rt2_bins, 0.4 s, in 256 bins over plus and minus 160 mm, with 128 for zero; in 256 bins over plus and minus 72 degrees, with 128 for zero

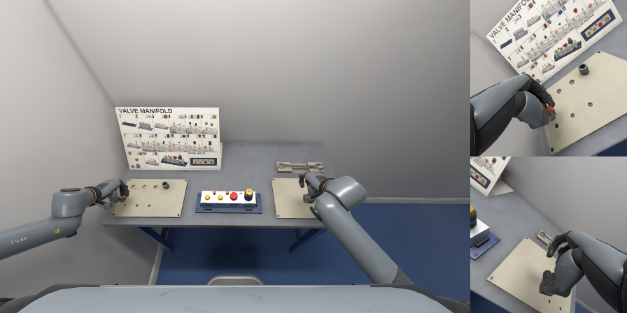R 433 -269 148, -1 0 -100, 100 1 -1, 16, tips 17 24 107, 26 69 109, 6 44 75, -13 40 66. L 443 466 84, 1 0 -100, -100 0 -1, 5, tips 17 -37 123, 25 -58 124, 6 -58 124, -13 -40 58. Base. Head 0 52. Camera 125 1 754, 62 0 -78, 0 -100 0

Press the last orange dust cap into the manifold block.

0 128 128 128 128 128 128 212 128 128 128 128 128 128 128 128 128 128 128 128 137 53 143 128 128 128 255 128 128 128 128 128 128 128 128 128 128 127 127 128 128 128 128 128
